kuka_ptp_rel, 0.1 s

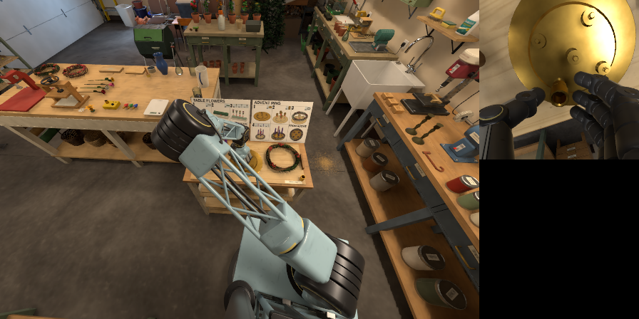R joints -70 61 -47 108 67 44 89, 576 359 84, 0 0 -100, -27 -96 0, 41, tips 0 -34 176, 30 30 178, 0 31 178, -30 30 178. Torso joints 705. Camera 9 222 964, 55 13 -83, 23 -97 0

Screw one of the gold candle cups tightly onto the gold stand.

PTP_REL {A1 1.23, A2 -0.94, A3 1.79, A4 -0.06, A5 -1.88, A6 -1.33, A7 -8.43}
GRIP(40.6)
